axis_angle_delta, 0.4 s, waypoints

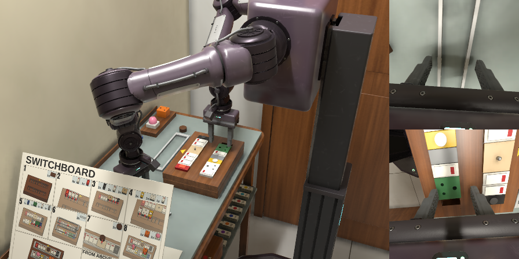R 260 -91 105, 0 0 -100, 100 0 0, 54. L 419 214 56, -1 0 -100, 29 96 -1, 74. Base. Camera -171 1081 935, 35 -77 -53, -91 -40 -1

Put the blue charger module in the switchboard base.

right position: 14.7 0.2 1.0; rotation: 0.03 0.01 -1.00 9.4; gripper: 5.8
left position: 0.0 0.0 0.0; rotation: 0.87 -0.22 0.44 0.1
